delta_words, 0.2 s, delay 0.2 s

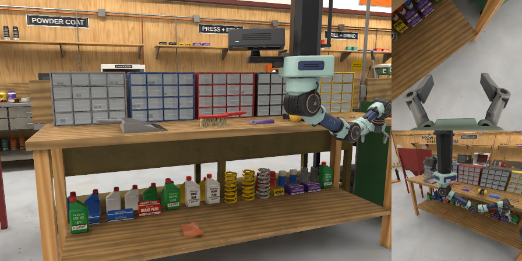R 998 336 1682, 12 91 39, 95 0 -30, 96. Base. Camera 1132, 0 15 99, 100 1 0

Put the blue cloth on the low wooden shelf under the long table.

R right 7 up 124 away 15 tipaway 3 tipright 1 B500500500
